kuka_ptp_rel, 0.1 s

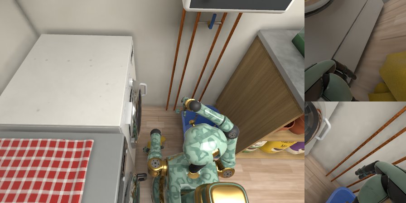R joints 148 2 75 68 114 86 -118, 394 17 616, 0 0 -100, 100 0 0, 81, tips 13 -10 103, 18 89 104, 3 90 105. L joints 76 -1 6 101 45 57 23, 280 236 81, 0 0 -100, -50 -87 0, 37, tips 13 -5 105, 13 -73 105, 5 -36 63. Torso joints 98. Camera -115 217 1439, 56 -1 -83, 1 -100 2

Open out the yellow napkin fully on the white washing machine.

L: PTP_REL {A1 0.44, A2 1.46, A3 0.43, A4 -0.60, A5 -0.21, A6 -2.93, A7 -0.52}
L: GRIP(37.0)
